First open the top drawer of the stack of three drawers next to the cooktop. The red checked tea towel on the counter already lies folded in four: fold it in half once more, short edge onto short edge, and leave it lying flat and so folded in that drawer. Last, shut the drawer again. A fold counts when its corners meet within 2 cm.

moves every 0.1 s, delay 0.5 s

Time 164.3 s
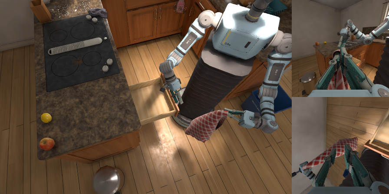C564 R550722352540576449461564566025e547714426 L610710328407501537537500593002e686718363

hold
hold
hold
hold
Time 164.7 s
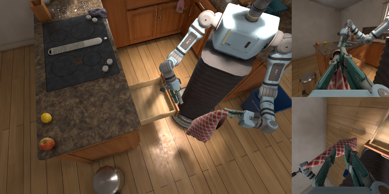C564 R550722352540576449461564566025e547714426 L610710328407501537537500593002e686718363

hold
hold
hold
R500499501502505496535 L499494495499497501500
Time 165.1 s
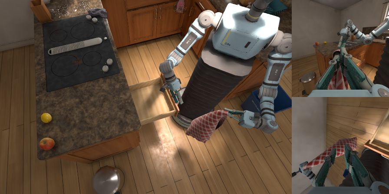C564 R550722352540576449461564566025e547714426 L610710328407501537537500593002e686718363

R500499502504510492500 L497489490497494501500
R500500503505512490500 L496487487496493501500
R501500504505513488500 L496486487496492501500
R500499503505514488500 L497486487497492501500
R500499503505514489500 L497486487497492501500
